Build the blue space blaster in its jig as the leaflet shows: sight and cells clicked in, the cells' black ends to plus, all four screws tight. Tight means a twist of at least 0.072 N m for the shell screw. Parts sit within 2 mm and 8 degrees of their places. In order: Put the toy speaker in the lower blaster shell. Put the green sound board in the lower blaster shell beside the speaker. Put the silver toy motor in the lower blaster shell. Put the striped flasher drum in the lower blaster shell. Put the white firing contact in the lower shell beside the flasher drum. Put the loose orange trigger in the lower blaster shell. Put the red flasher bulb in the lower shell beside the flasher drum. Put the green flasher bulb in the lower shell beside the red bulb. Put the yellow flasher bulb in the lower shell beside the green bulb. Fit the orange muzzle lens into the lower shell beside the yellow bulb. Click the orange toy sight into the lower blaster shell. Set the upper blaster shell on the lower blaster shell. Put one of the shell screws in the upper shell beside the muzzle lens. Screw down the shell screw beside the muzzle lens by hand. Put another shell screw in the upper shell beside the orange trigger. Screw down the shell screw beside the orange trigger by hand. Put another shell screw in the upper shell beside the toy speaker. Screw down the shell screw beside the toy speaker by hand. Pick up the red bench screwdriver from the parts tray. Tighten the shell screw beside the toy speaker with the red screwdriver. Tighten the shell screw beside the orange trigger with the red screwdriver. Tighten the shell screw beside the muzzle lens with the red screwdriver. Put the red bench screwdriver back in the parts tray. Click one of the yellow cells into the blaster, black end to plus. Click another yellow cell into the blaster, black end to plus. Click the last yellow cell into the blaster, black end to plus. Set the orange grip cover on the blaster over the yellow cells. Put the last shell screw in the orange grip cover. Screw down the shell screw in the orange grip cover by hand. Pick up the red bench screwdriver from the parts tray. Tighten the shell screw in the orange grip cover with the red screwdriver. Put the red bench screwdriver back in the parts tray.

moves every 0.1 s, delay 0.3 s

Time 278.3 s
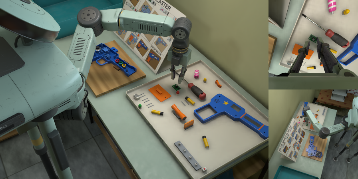C545 R543726504500600500588500453024e454666521

R500501500
hold
hold
hold
R500505500
R501511501500501500500
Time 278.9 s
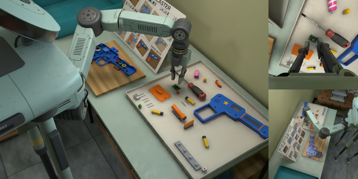C545 R543727503501600500588500453024e454667521

R501516501
R500516500
R499514499
R500512500
R500509501
R500506500
